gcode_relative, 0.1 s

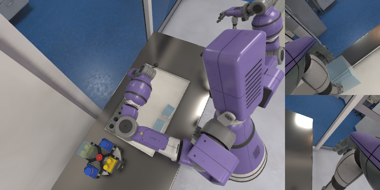R 323 -517 282, 0 0 -100, 96 -26 0, 96, tips 15 -12 123, 21 106 124, 4 106 125, -12 107 122. L 572 19 144, 1 0 -100, -100 -9 -1, 44, tips 15 -16 124, 23 -75 125, 6 -75 125, -10 -42 56. Base. Camera 150 318 1030, 34 -25 -91, -76 -64 -11

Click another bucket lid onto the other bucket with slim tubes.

T2 G91 G1 X-11.6 Y23.2 Z7.4 A0.0 B0.0 C0.0 S29.6
